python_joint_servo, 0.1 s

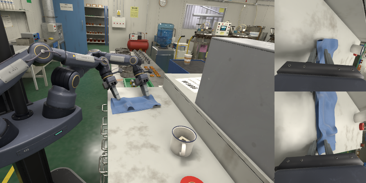R joints -93 86 -26 43 -17 74 24, 266 381 27, 65 -9 -76, 66 -43 62, 26. L joints 115 64 103 100 -60 61 -137, 370 529 27, 58 -22 -78, 66 -43 61, 26. Torso joints 577. Camera 790 -213 456, -50 75 -43, 82 57 6
right.servo_j([-1.627, 1.505, -0.455, 0.752, -0.290, 1.285, 0.422])
right.gripper.move(0.026)
left.servo_j([1.998, 1.115, 1.790, 1.748, -1.041, 1.059, -2.391])
left.gripper.move(0.026)
torso.move(0.577)

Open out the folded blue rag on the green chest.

right.servo_j([-1.577, 1.402, -0.388, 0.792, -0.219, 1.241, 0.394])
right.gripper.move(0.045)
left.servo_j([1.971, 0.958, 1.780, 1.727, -1.051, 1.149, -2.329])
left.gripper.move(0.045)
